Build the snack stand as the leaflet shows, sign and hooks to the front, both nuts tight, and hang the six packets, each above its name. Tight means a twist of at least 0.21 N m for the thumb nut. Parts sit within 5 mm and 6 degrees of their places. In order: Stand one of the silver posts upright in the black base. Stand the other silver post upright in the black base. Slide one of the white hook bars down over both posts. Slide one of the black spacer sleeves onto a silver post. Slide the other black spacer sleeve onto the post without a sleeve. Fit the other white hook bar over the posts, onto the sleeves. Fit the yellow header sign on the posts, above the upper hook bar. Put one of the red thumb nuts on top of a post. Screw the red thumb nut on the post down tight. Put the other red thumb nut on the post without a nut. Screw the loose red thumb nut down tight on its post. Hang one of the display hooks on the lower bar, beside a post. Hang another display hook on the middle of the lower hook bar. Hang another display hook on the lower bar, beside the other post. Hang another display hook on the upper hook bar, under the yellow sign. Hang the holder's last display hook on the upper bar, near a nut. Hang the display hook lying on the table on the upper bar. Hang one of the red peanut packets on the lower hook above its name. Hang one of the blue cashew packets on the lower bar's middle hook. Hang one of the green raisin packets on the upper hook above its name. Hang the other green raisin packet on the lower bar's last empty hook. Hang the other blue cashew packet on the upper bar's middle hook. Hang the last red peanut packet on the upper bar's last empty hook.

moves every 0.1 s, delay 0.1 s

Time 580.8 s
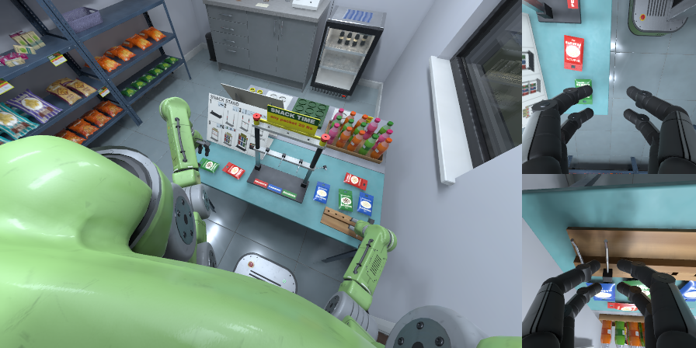C559 R620715299527589538411508546022t518481647i518519646m482519647r482481647e551637223 L432657364500600500458500409045t518531646i518470646m482470646r482530646e451611291

R500500500
R500502500
R501504499
R501505499
R501505499
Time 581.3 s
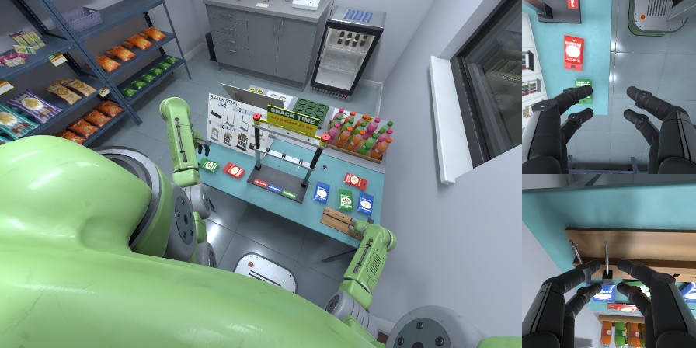C559 R621716299527589538411508546022t518481647i518519646m482519647r482481647e551638223 L432657364500600500458500409045t518531646i518470646m482470646r482530646e451611291

R500505499501500499500
R500505500
R500505499
R500505499
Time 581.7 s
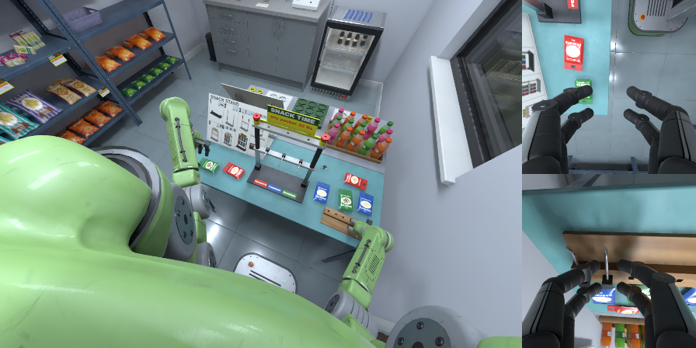C559 R621719299528588538411508546022t518481647i518519646m482519647r482481647e551638224 L432657364500600500458500409045t518531646i518470646m482470646r482530646e451611291

R500505499
R500503499
hold
R499501498
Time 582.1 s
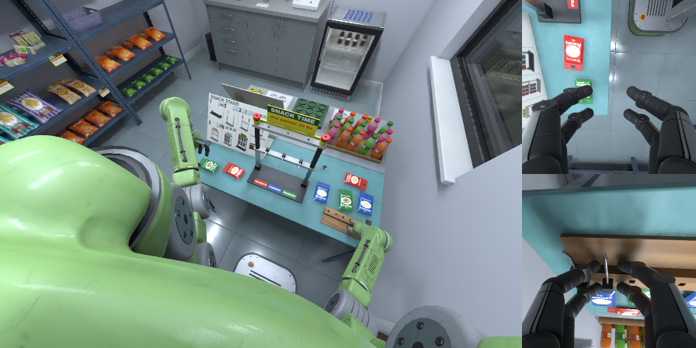C559 R621720299528588538411508546022t518481647i518519646m482519647r482481647e552638224 L432657364500600500458500409045t518531646i518470646m482470646r482530646e451611291

hold
hold
Ri500501501
R501501499t500505500i500497501m500495500r500504500
R502501498i500496501r500505500
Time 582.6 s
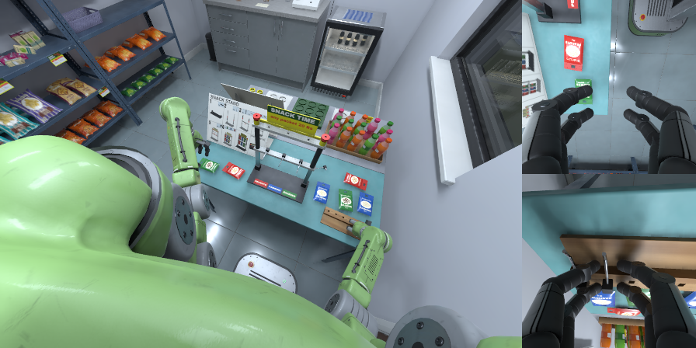C559 R621720299528588538411508546022t518481647i518518646m482519647r482481647e552638224 L432657364500600500458500409045t518531646i518470646m482470646r482530646e451611291

R503501497t500505500m500494500r500505500
R502501498t500504500i500495500r500505500
Rt500504499i500494498m500493498r500506498
Rt500510495i500485493m500484492r500516492
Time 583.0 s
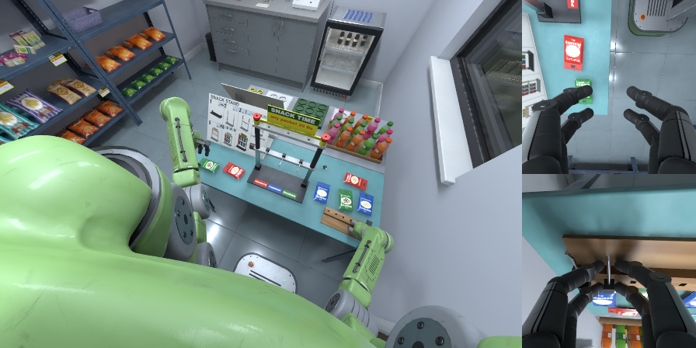C559 R621720299528588538411508546012t518487647i518515647m482514647r482485647e552638224 L433657364500600500458500409045t518531646i518470646m482470646r482530646e451611291

Rt500514493i500479489m500476488r500524488
Rt500510495i500485493m500479490r500521490
Ri500489495m500478490
Ri500490495
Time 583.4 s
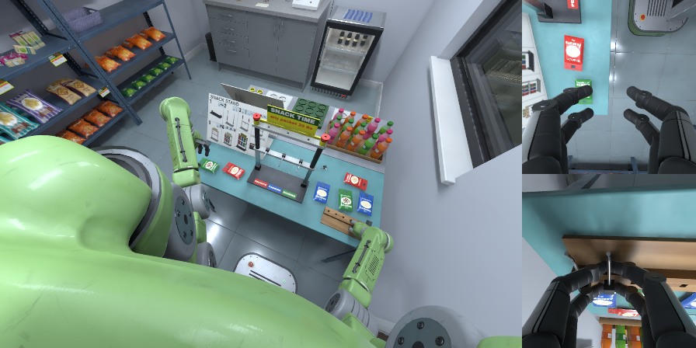C559 R621721299528588538411508546000t518494644i518505642m482513646r482487646e552638224 L432657364500600500458500409045t518531646i518470646m482470646r482530646e451611291

Rt500507497m500479490
Rt500506497r500520491
Rm500480490
Ri500491496m500480491r500519491
hold
Rt500506497
hold
R500499499m500481491
R500496499r500518492
R500494499i500492496
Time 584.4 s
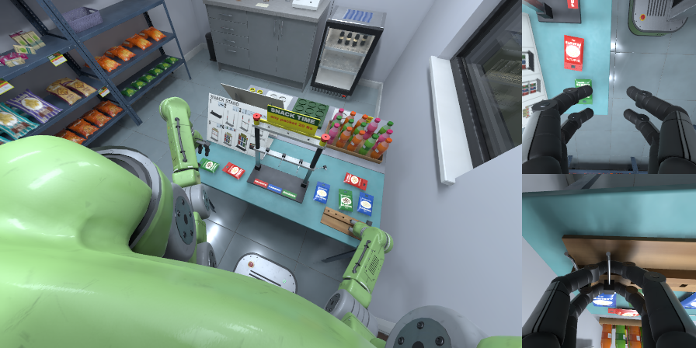C559 R621721299528588538411508546000t518494644i518505643m482513646r482487646e552638224 L432657364500600500458500409045t518531646i518470646m482470646r482530646e451611291

R500493499t500505497
R500493499
R500493499t500506497i500491496
R500493499t500507497i500490495m500479490r500521491
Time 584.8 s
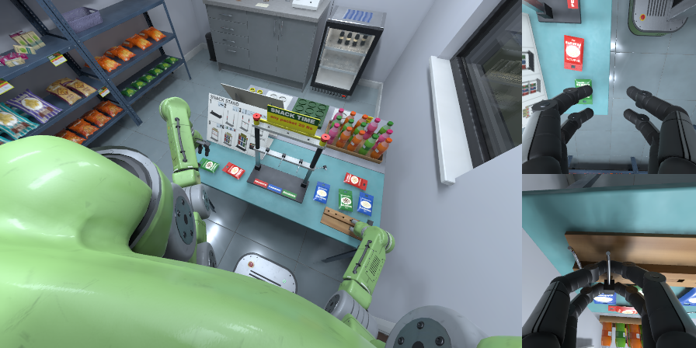C559 R621718299528588538411508546000t518493644i518505643m482513646r482487646e551638224 L432657364500600500458500409045t518531646i518470646m482470646r482530646e451611291

R500494499t500508496i500488494m500477489r500522489
R500494499
R499494499i500489494m500478489
R499494499r500521490
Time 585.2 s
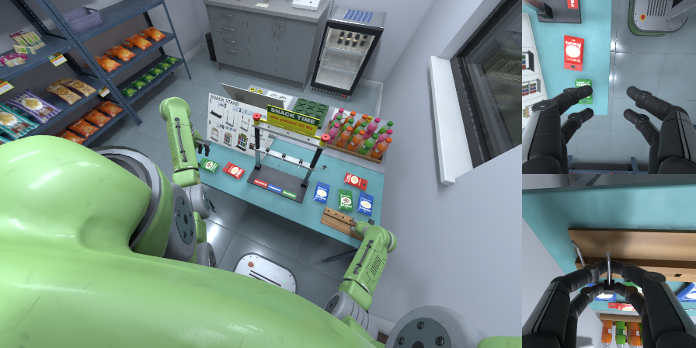C559 R621716299528588538411508546000t518494644i518505642m482513646r482487646e551638223 L432657364500600500458500409045t518531646i518470646m482470646r482530646e451611291

R500495499t500507496
R500496500
R500497500
Rt500509496i500488494m500477488r500523489
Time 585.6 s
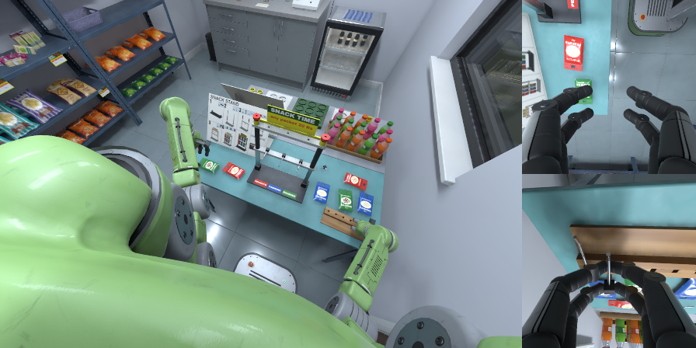C559 R621714299528588538411508546000t518493643i518505642m482513646r482487646e550637223 L432657364500600500458500409045t518531646i518470646m482470646r482530646e451611291

Rt500510495i500487493m500475487r500524488
hold
hold
R494492501t500509495m500476488e499492499
R486483504500500501500r500523489
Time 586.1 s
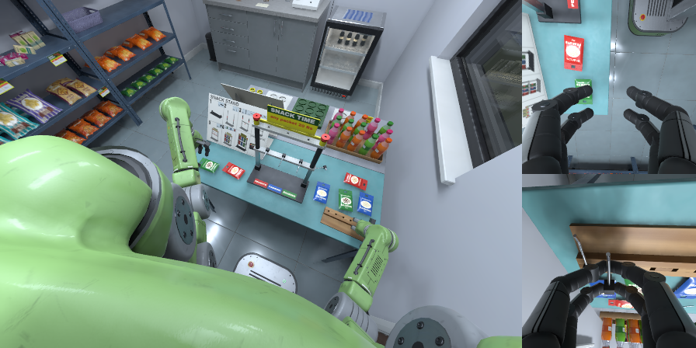C559 R621713299528588538411508546000t518494643i518504642m482513646r482487646e550637223 L432657364500600500458500409045t518531646i518470646m482470646r482530646e451611291

R478473506
R472469508
R470464510500499501500r500524488
R470464510500499502500
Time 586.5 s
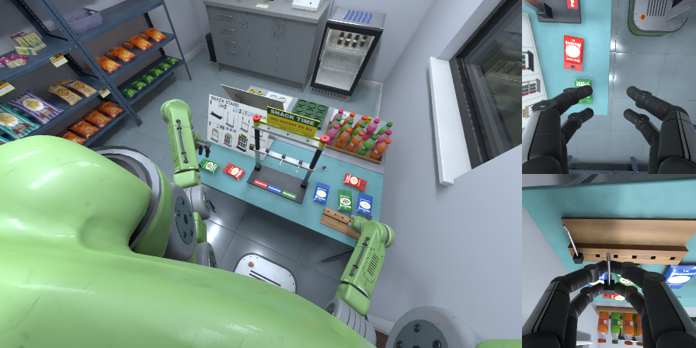C559 R613705302528588538411508546000t518494643i518504642m482513646r482487646e547635219 L432658364500600500458500409045t518531646i518470646m482470646r482530646e451612291

R471465511500499502500
R471466513500499502500m500475487
R471467513
R469467513500499502500
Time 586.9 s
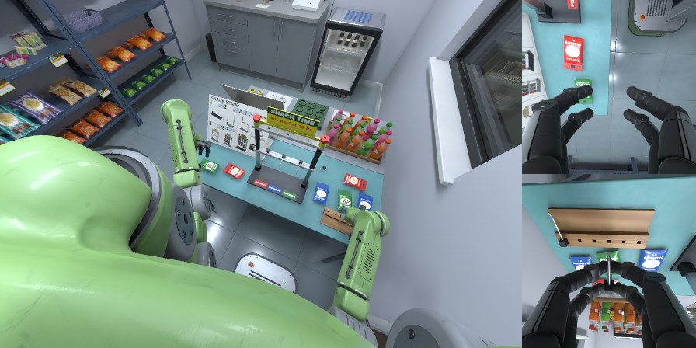C559 R600691307526589538411507545000t518494643i518504642m482513646r482487646e545632216 L432658364500600500458500409045t518531646i518470646m482470646r482530646e451612291

R469465513
R469464513500499502500
R470466513
R471467514
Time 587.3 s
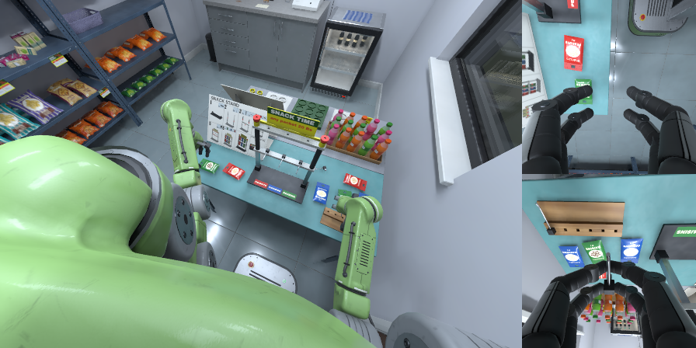C559 R587676313524589538410505544000t518494643i518504642m482513646r482487646e546628216 L432658364500600500458500409045t518531646i518470646m482470646r482530646e451612291

R472466515500499501500
R472465516
R472465517
R473465517
